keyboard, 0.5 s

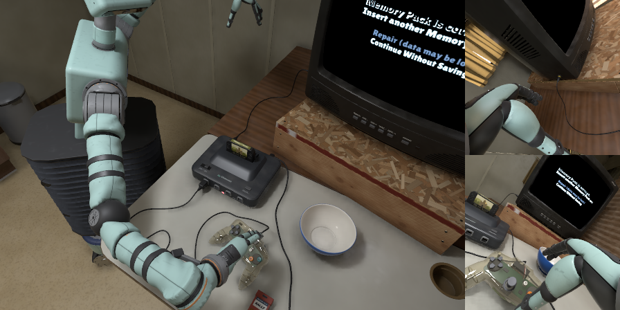R 22 701 350, 22 87 43, 75 -43 49, 81, tips 13 -10 103, 18 89 104, 3 90 105. L 38 434 982, 0 100 0, -98 0 -21, 81, tips 13 10 103, 18 -89 104, 3 -89 105. Camera 806, 0 73 68, 100 0 0

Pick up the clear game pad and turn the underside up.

R> d25 f40 w12 i6 q3 j4 L> d1
